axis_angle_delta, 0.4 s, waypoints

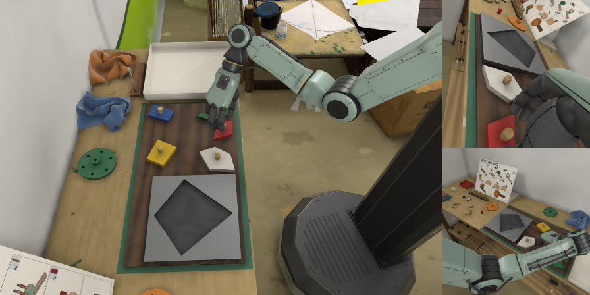R 475 -347 70, 0 0 -100, 75 66 0, 50, tips 20 22 149, 30 91 150, 8 91 150, -13 48 80. Camera 695 332 876, -17 -57 -80, -96 29 0

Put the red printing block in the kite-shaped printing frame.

position: 0.4 -0.2 -1.5; gripper: 1.8; thumb: 0.0 1.7 0.0; index: 0.0 -1.7 0.0; middle: 0.0 -1.7 0.0; ring: 0.0 0.0 0.0
